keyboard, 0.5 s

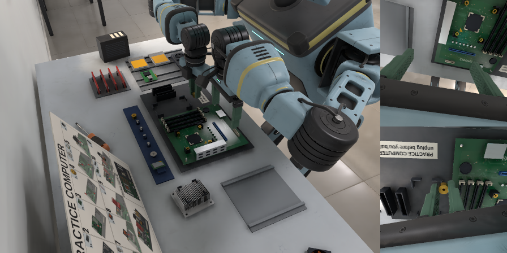R 6 650 908, -1 100 0, 62 1 -78, 17. L 87 559 692, 0 100 0, -41 0 91, 102. Base. Camera 732, -1 66 75, 100 2 0

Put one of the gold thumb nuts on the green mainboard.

R> d61 f16 s2 x7
